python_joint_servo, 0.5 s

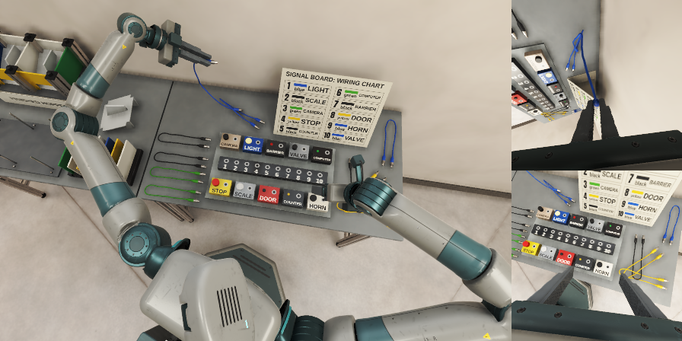R joints 125 46 -101 131 -75 70 -123, 484 -133 306, 25 25 -94, 47 -88 -11, 100. L joints 94 70 -72 82 -64 73 -56, 687 453 349, 48 -56 -67, 87 43 25, 12. Torso joints 713. Base. Camera 150 -53 1157, 30 17 -94, 49 -87 0
right.servo_j([2.182, 0.806, -1.761, 2.278, -1.308, 1.220, -2.155])
right.gripper.move(0.100)
left.servo_j([1.642, 1.217, -1.253, 1.428, -1.110, 1.274, -0.985])
left.gripper.move(0.012)
torso.move(0.713)
base.move(0.000, 0.000, 0.000)

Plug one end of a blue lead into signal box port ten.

right.servo_j([2.050, 0.561, -1.770, 2.312, -1.724, 1.028, -2.013])
left.servo_j([1.834, 1.108, -1.207, 1.281, -1.140, 1.525, -1.120])
left.gripper.move(0.000)
torso.move(0.714)
base.move(0.000, 0.000, -0.001)
